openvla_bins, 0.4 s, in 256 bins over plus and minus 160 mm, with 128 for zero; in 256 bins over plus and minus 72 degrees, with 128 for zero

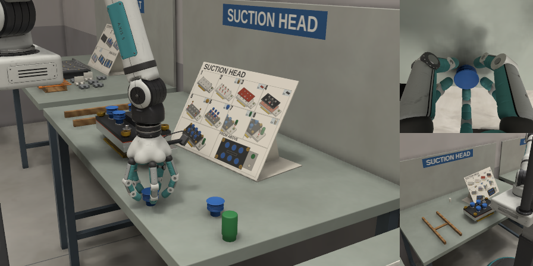R -121 145 1133, 0 95 31, -36 29 -89, 53, tips 0 -34 146, 32 -11 147, 21 29 147, -20 28 147, -33 -11 146. Base. Camera 526, 0 -95 -31

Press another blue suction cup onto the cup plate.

128 128 128 128 127 127 60 128 132 128 124 130 128 125 124 128 130 125 128 131 129 128 128 128 128
